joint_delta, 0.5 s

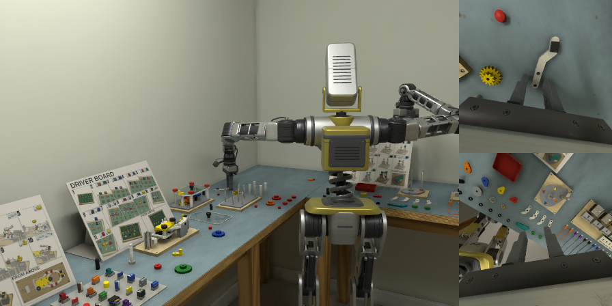R joints 99 75 -70 112 -76 116 18, 353 -352 321, 0 0 -100, 38 -92 0, 33. L joints 84 61 -114 59 -77 64 -71, 465 516 24, 0 1 -100, 92 40 0, 29. Torso joints 446. Base. Camera -1736 277 629, 98 10 -19, 10 -99 -2

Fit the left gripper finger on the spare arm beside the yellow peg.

L483490502484506488493500 B500500500
